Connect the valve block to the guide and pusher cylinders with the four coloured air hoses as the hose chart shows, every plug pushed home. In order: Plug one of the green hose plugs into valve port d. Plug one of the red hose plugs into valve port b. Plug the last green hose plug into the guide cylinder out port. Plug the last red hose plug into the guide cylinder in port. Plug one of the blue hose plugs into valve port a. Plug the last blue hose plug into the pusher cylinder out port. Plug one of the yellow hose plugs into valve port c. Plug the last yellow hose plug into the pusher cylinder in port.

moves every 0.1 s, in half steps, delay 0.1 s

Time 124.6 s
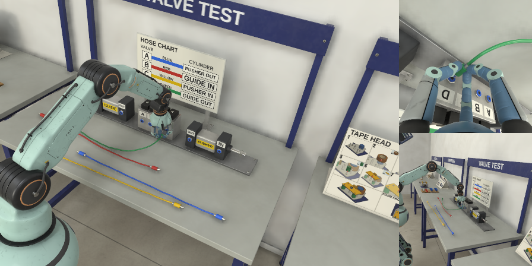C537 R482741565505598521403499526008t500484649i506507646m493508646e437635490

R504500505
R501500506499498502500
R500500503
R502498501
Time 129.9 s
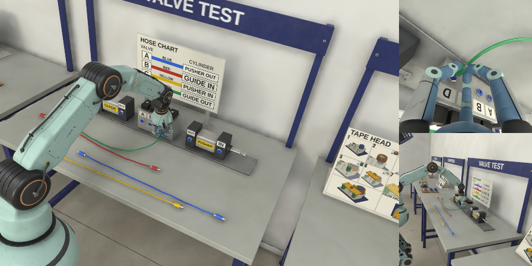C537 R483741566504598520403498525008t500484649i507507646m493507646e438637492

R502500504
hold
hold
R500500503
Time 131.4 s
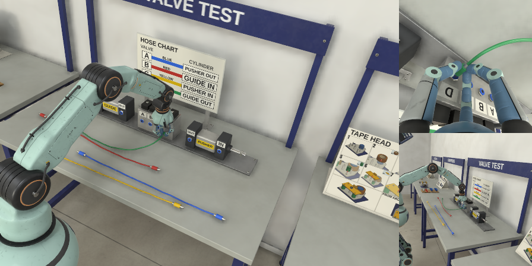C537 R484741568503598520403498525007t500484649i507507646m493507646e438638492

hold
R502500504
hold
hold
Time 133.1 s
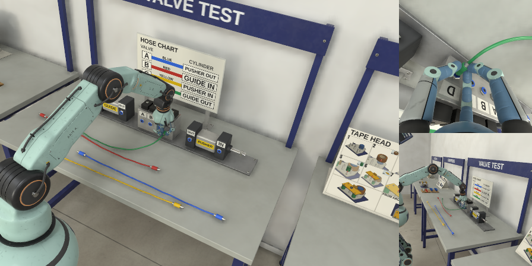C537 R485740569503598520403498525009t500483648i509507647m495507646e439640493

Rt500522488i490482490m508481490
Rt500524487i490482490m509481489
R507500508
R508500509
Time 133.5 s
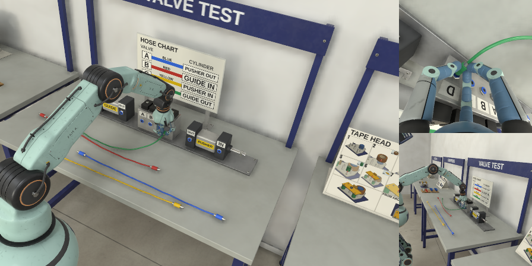C537 R485740569503598520403498525008t500483648i509506647m495506646e439640493

R507500510
hold
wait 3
R509500512
hold
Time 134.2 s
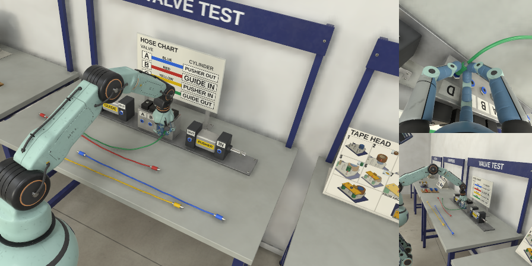C537 R485740569503598519403498525008t500483648i510506647m496506646e439641494

hold
R509500512
R510500513
hold
R509500514
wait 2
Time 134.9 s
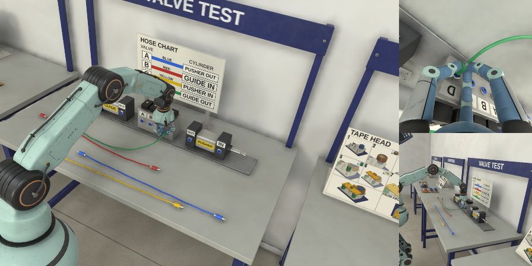C537 R485740569503598519403498525008t500483647i510506647m496507646e439641494

R510500513
R509500512
R507500510
R507500508
R505500506
R503500502
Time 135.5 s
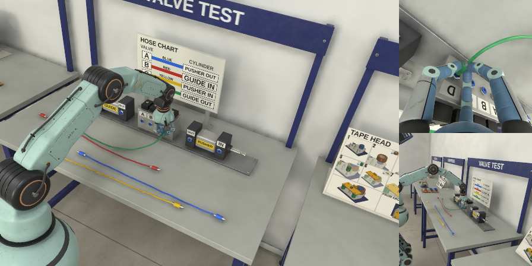C537 R485740569503598519403498525008t500483647i510506647m496507646e439640494

R503500500501498498500
R501500498
R500500497
R501500496
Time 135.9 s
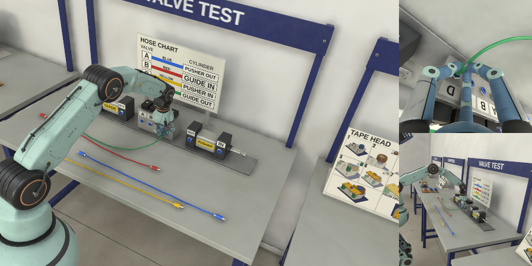C537 R484740569503598520403498524008t500483648i509506647m495506646e438639493

R501500496
R499500494
hold
hold
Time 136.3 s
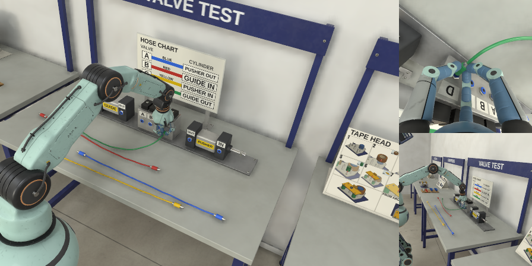C537 R484740569503598520403499524007t500483648i508506646m494506646e438639493

R499500494
hold
R498500493
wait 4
R500500497
R501500498
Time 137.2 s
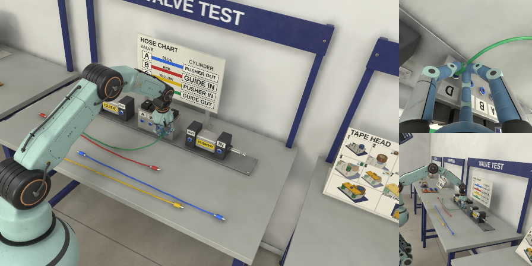C537 R484741569504598520403499524007t500483648i508505646m494506646e438639493

R502500501
hold
R502500501
Rt500510498i492486492m504494496
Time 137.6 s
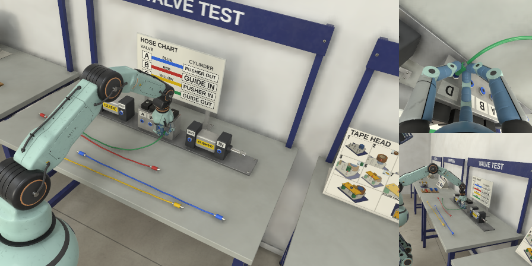C537 R484741569503598520403499524007t500483648i508506646m494506646e438639493

Rt500515497i492488494m506491494
Rt500517496i493490495m506489493
Rt500521492i493492495m507486492
Rt500507496i502501500m500492496
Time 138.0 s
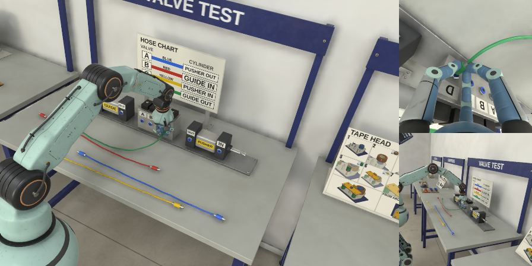C537 R484740569504598520403499524008t500483650i508506647m494507646e438639493

Rt500491497i504501499m496494497
R500502503i505500499m492495498
Rt500491497i505498500m491496499
R503500500t500486499m492499501
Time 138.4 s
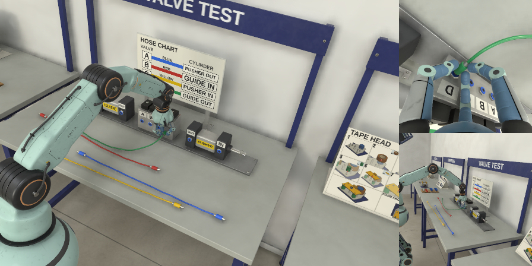C537 R484740569503598520403499524018t500475647i512507646m489504644e438639493

Rt500484501i499499501m495503503
Rt500488502i497498501m501505503
Ri493497501m507506502
Rt500499501i492496500m512505500
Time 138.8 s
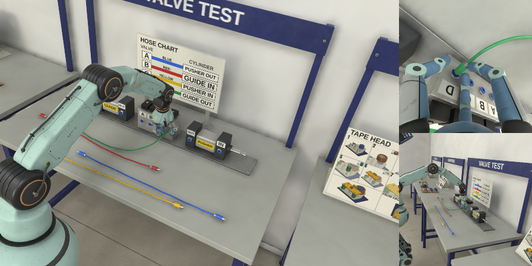C537 R484740569503598520403499524029t500460648i510507648m488510647e438639493

Ri492495498m505500499
Ri494494496m500497499
Ri498496496m497496499
Ri503498498
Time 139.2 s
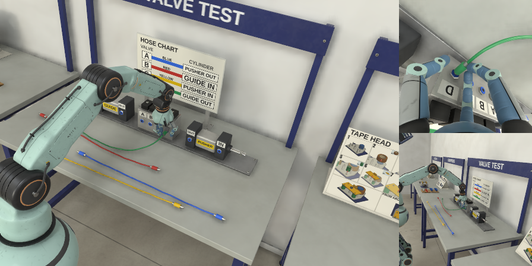C537 R484740569503598520403498524025t500460649i508507648m493509646e438639493

Ri506499499
R500498500i506498498m499500500
R496498499i504497498
R494494495i501496498
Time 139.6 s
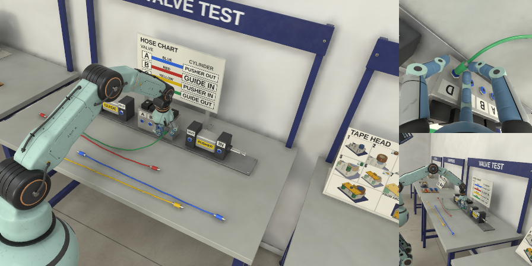C537 R484740569503598520403499524028t500460649i513506646m491508646e438639493

R493492492i496497500
R494488491t500501500i495500501
R494488491t500504499i497502501m499499500
R496486492t500505499i499502501m499498501
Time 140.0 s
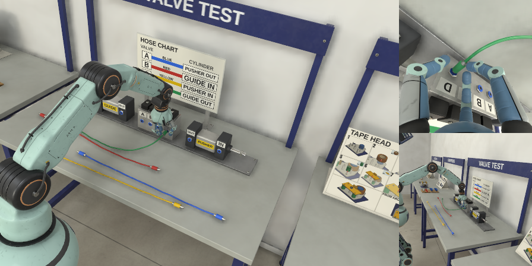C537 R483738567504598520403499524025t500461649i510505646m491508646e437636491

R496484495t500504498
R498486496t500503499
R498490496
R500492497
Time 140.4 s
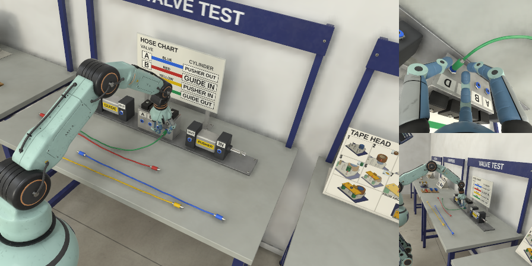C537 R482735566504598520403499524022t500465647i510506647m490506647e436633490

R498494499
hold
hold
hold
R502502501502502497500
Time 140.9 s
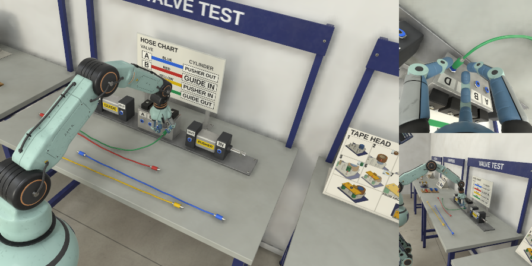C537 R482734566504598520403499524022t500466647i510506647m490506647e436633490

R502504504506504495500
R500508507512508491500
R500512507514510488500
R501514508514508488500
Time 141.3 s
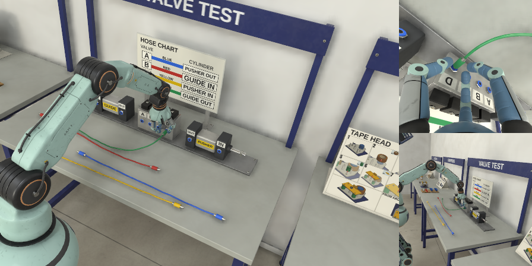C537 R482736567509596526404502528022t500466647i510506647m490506647e434631489

R501516508514506488500
R501518506512504491500
R499518502509502494500
R501516498
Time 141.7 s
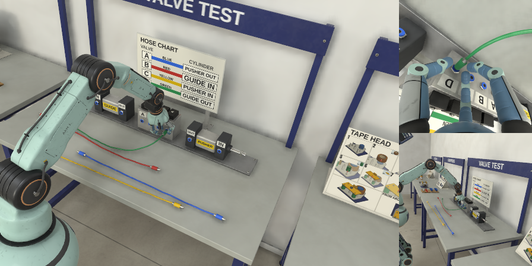C537 R483739569517592534406506532022t500466647i510506647m490506647e433630489

R503512500504500498500
R503510500
R500508500
R500504500
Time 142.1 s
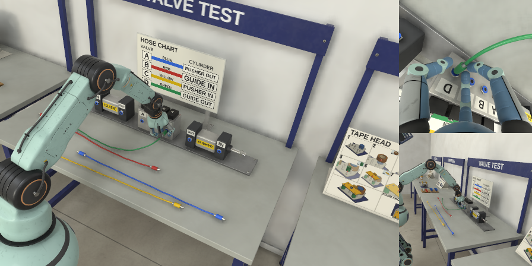C537 R483742569519591536406506533022t500466647i510506647m490506647e434631489

R500502500
hold
hold
Rt500510499i494496497m506496497
Rt500512502
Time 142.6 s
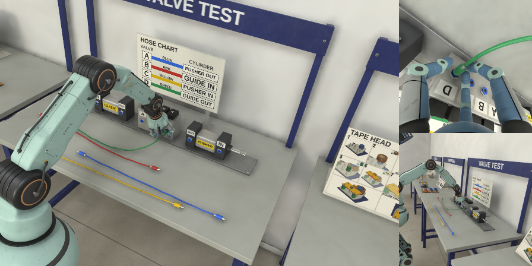C537 R483742569519591536406506533022t500466647i510506647m490506647e434631489

Rt500512502i494497498m507496497
Rt500513500i491495496m509494495
Rt500517497i488494495m511493494
Rt500519495i486493493m512491492
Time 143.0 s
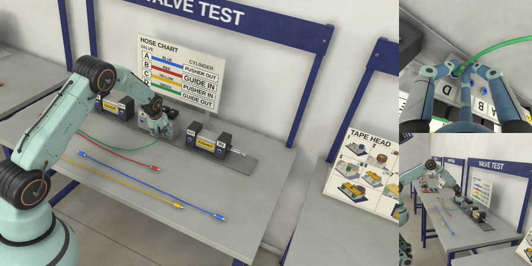C537 R483742569519591536406506533009t500478650i507504646m494504646e434631489

Rt500522492i485492490m513489490
Rt500526488i485490490m513487490
Rt500528485i486489490m512486490
hold
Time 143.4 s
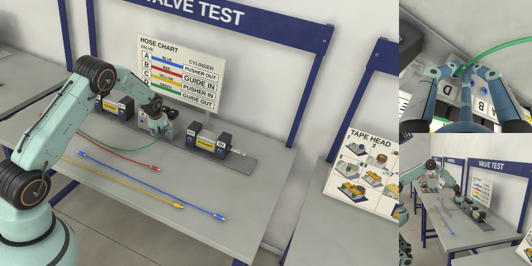C537 R483742569519591536406506533008t500481650i506506647m494506646e434631489

hold
Rt500509496i497494497m504495497
R500500503t500514492i496491494m506491494
R501500506t500518489i496489494m508488492
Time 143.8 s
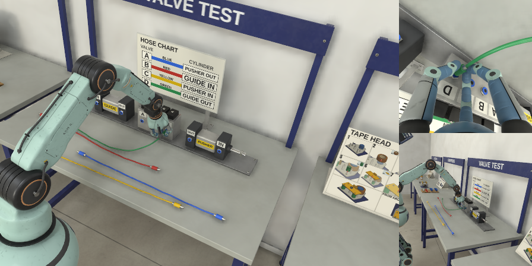C537 R483742569519591536406506533009t500481650i507506647m493506646e434631489

Rt500523487i494486492m509485490
R502498504t500527485i490483490m510483490
R502498507i491483490m508482490
hold
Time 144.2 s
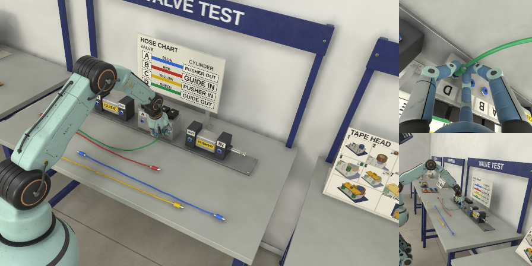C537 R483742569518592536406506533008t500481648i508505646m494505645e434631489

R502498507
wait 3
R504498508
hold
R506498509
R506498512
hold
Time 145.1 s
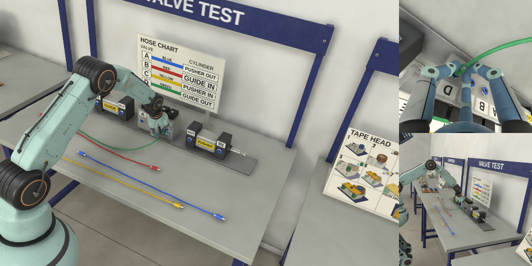C537 R484742569518592536406506533008t500481648i508505646m495505645e434632490

R505498514
hold
R506498512
hold
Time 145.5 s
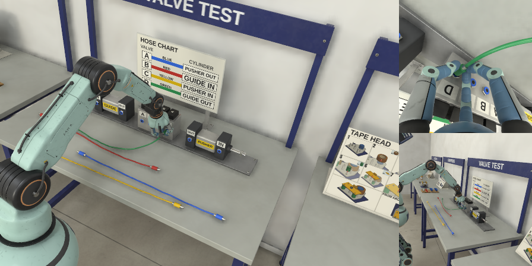C537 R484742570518592536406506533008t500481648i508505645m495505645e434632490

hold
hold
hold
R504498511
hold
R504498511
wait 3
R506498512
hold
R506498515
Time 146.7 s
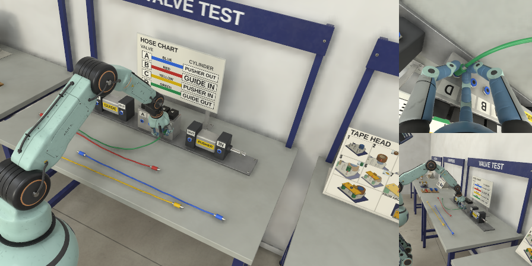C537 R484742570518592535406506533008t500481648i508505646m495505644e434632490

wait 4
R506498512
R506498509
R504498508
R502498504
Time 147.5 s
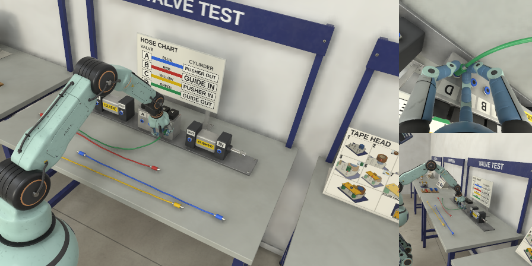C537 R484742570518592535406506533008t500481648i508505646m495505644e434632490

R500498503
R500498500
R498498499
R500498497
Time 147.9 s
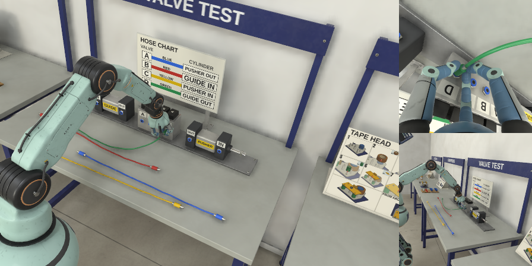C537 R484742570519591536406506533008t500481648i508505645m494505645e434631490

R498498496
R496498495
hold
hold
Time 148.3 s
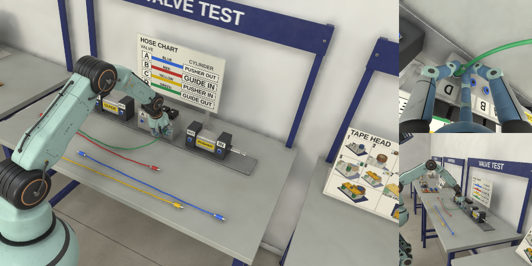C537 R484742570519591536406506533008t500481649i507504645m494505645e434631490

hold
R498498496
R497498498
R497498500
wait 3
Rt500488499i506503500m495503500
Rt500491497i507504500m493504500
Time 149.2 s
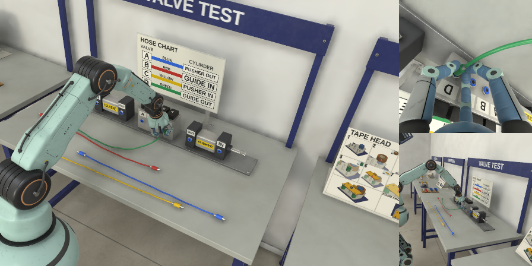C537 R484742570519591536406506533008t500480649i507504645m494505645e434631490

Rt500491496i507504499m493504499
Rt500488498i505503500m495503500
Rt500490500i499500501m500500501
Rt500495502i497498502m503498502
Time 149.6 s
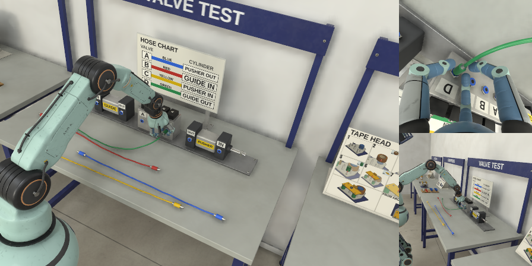C537 R483742570519591536406506533027t500467645i514508644m487508644e434631490

Rt500501502
Rm502498501
Rt500502500i498499500
hold
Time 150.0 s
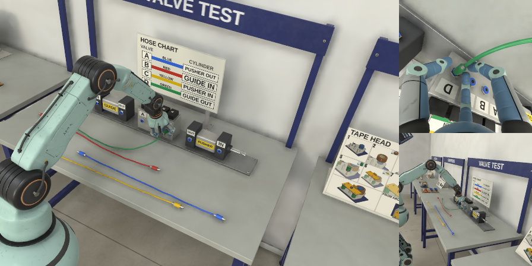C537 R483742570519591536406506533023t500466647i510506646m490506646e434631490

hold
R496498499
R492496497
R492490494
R493486492
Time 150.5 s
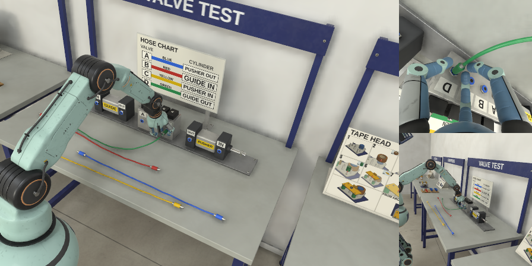C537 R482740569519591536406506533022t500466647i510506646m490506646e433630489

R494480491
R494478491
R493478490
R493478490
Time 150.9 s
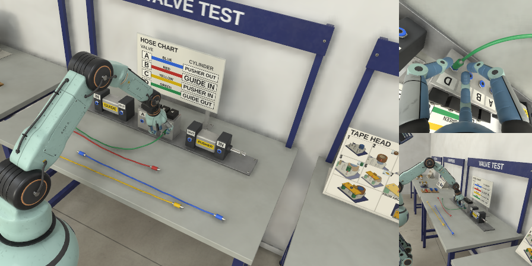C537 R481737567519591536406506533022t500466647i510506646m490506646e432627487

R492476491
R490478490
R492480491
R493484492
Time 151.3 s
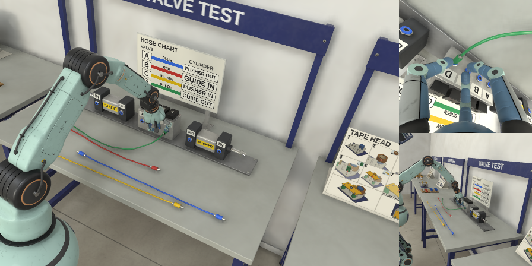C537 R479731565519591536406506533022t500466647i510506646m490506646e429622484

R494488495
R495492496
hold
R500498500
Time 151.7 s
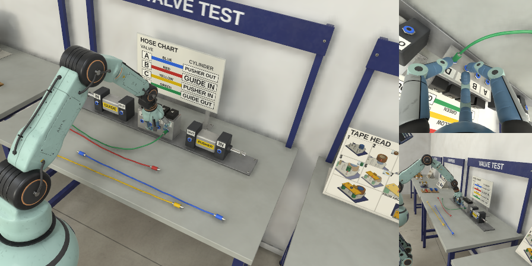C537 R478729564519591536406506533022t500466647i510506646m490506646e428620482

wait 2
R499500494500506500500
R498500489499512502500
R498500483499518502500
R497502478499522502500
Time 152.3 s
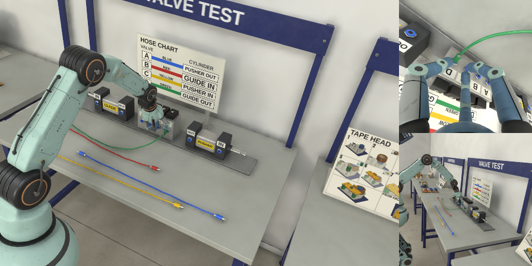C537 R478729562520592535408506538022t500466647i510506646m490506646e427619482

R496504475499528504500
R496506472499530504500
R497508470498530503500
R496508472499532504500
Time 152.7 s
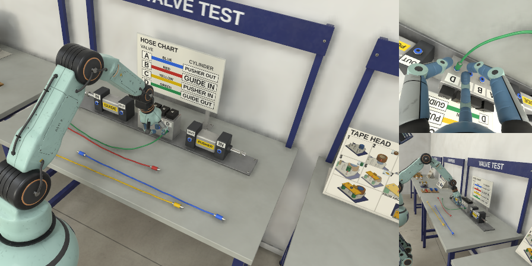C537 R477730556525592530418504557022t500466647i510506646m490506646e426618480

R498508473499532504500
R498508473498530503500
R498510473498530503500
R498510473500532503500
